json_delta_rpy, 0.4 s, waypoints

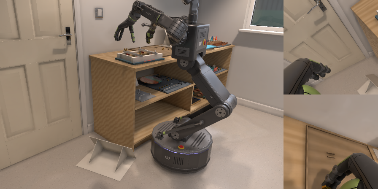R 565 -301 936, 0 0 -100, 76 -65 0, 6, tips 15 34 124, 24 53 125, 6 57 126, -10 43 56, -22 42 51. L 283 432 1057, 0 0 -100, -100 0 0, 96, tips 15 12 123, 21 -106 124, 4 -106 125, -13 -107 122, -28 -104 102. Base. Camera -586 1580 1254, 50 -78 -37, -83 -55 3

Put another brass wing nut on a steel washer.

{"right": {"position": {"x": -15.5, "y": 140.2, "z": 19.0}, "rotation": {"roll": 0.1, "pitch": 0.2, "yaw": 5.0}, "grip": 0.00, "thumb": {"thumb_x": 0.8, "thumb_y": 11.0, "thumb_z": -3.5}, "index": {"index_x": -0.8, "index_y": -3.4, "index_z": -1.3}, "middle": {"middle_x": -0.5, "middle_y": -7.8, "middle_z": -3.3}, "ring": {"ring_x": -0.2, "ring_y": 0.3, "ring_z": -0.1}, "little": {"little_x": 0.4, "little_y": 0.0, "little_z": -0.1}}, "left": {"position": {"x": 0.1, "y": 0.5, "z": -0.4}}, "base": {"forward": -0.1, "left": -0.1, "turn_left": 0.0}}
